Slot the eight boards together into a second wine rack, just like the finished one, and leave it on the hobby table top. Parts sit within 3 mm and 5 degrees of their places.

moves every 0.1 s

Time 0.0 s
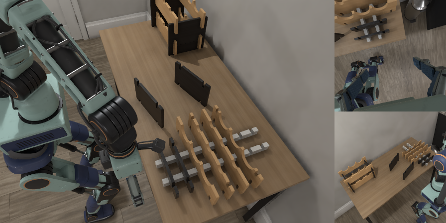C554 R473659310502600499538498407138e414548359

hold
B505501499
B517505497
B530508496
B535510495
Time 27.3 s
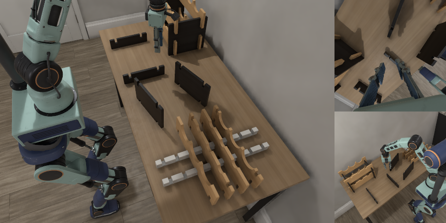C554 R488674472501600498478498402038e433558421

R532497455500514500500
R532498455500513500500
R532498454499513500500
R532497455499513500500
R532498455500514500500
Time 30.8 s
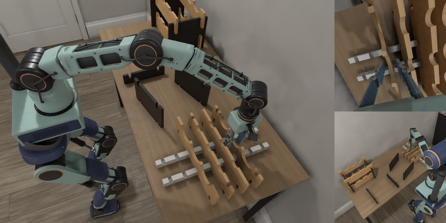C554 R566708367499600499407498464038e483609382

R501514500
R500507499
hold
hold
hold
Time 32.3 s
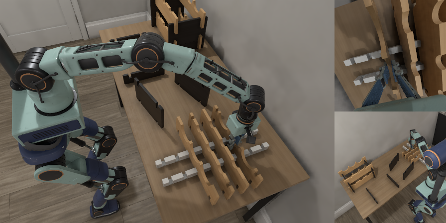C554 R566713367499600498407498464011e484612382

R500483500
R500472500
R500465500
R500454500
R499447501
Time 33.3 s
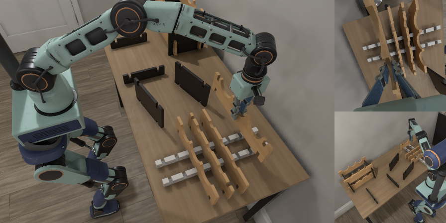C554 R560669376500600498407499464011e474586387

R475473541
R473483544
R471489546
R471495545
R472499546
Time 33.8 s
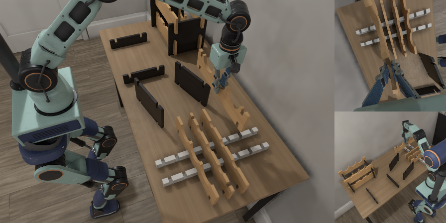C554 R544662399499600497407499464011e459569399

R472501546
R472501547
R473502546
R473503546501499501500
R472503545
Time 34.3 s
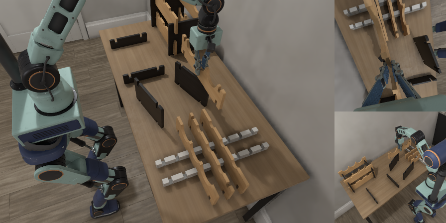C554 R529663424499600498407498464011e448562409

R473502543
R472503546
R471505547
R471506547
R472506545
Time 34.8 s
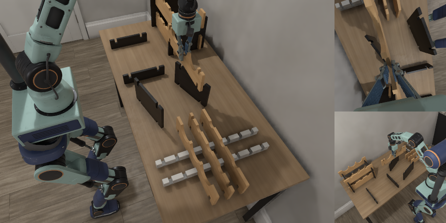C554 R513666448499600498407498464011e439560417

R471505546
R470504546
R470505545
R470507545
R470508546
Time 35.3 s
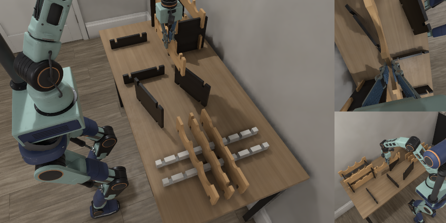C554 R497670473499600498407498464011e432561426

R470509546
R471511544
R473513542
R473516542
R474519543
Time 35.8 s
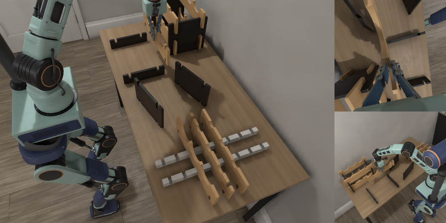C554 R481677496498600498407498464011e427566437

R476523540
R479526536
R485526526
R490525517
R495520509
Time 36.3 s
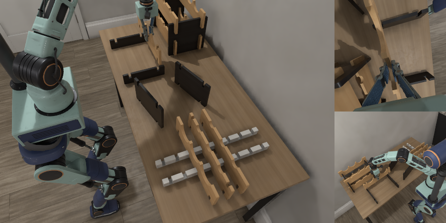C554 R472691511498600498407498464011e425577449

R497514504
R499507501
hold
R500499500
hold
R500501500
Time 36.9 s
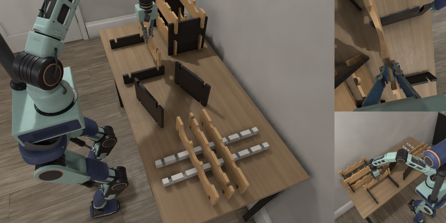C554 R471694512498600498407498464011e426579450

R499507501
R499515502
R499520502
R499520501
R499515499
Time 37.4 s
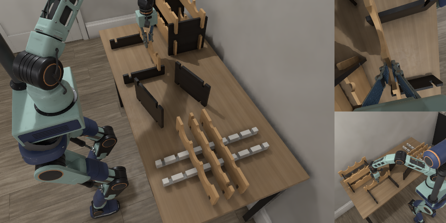C554 R471702512498600498407498464011e427583453

R499511499
R500506500
R500502500499500500500
hold
hold
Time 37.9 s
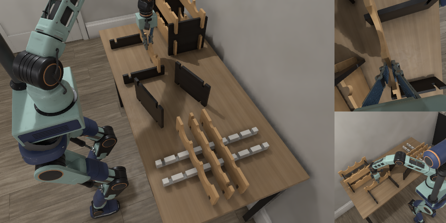C554 R471705512499600498407498464011e427585454

R500500499
R500502498
R499506499
R499511499
R500513500
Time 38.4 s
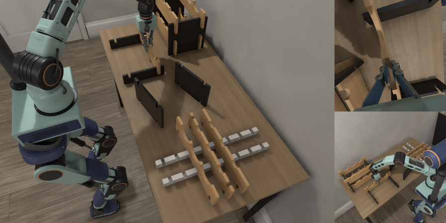C554 R471709512499600498407498464011e427586455

R501513501
R501509501
R500506500
R500502500
R500501500
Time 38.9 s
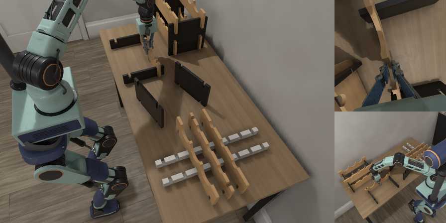C554 R471712512499600498407498464011e428589456

hold
hold
R500501500500500500527
hold
hold
hold
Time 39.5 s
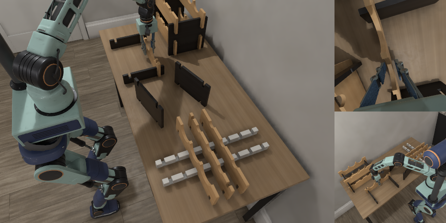C554 R471713512499600498407498464038e428589456

hold
hold
R500495500
R500487500
R500475500
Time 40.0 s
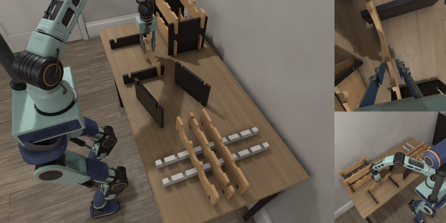C554 R471709512499600498407498464038e428588456

R501463500
R502454497
R503450494
R507453485
R513462470
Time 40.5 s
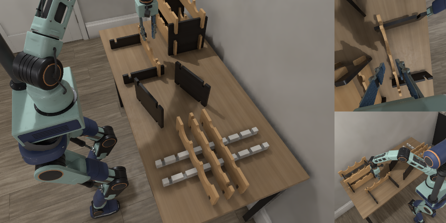C554 R473685507499600498407498464038e425575447

R518473459
R519481454
R519488452
R520492452
R521493451
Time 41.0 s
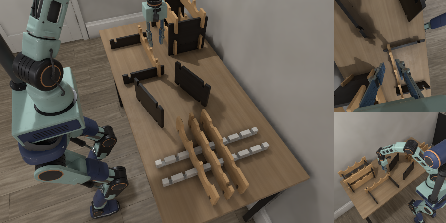C554 R484676482499600498407498464038e426563433

R521494451
R521496449
R522497449
R521498449
R520499449
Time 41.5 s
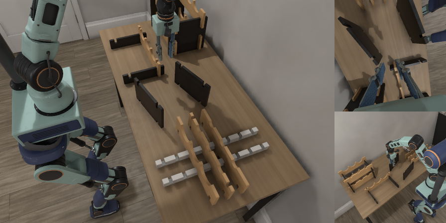C554 R496674455499600498407498464038e430557421

R519499450
R520499450
R520500448
R520501448
R520502448
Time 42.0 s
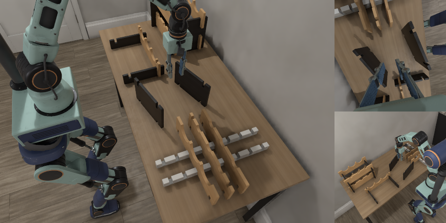C554 R508674427498600498407498464038e435555411

R520502449
R520502450
R522502452
R524503450
R523504449
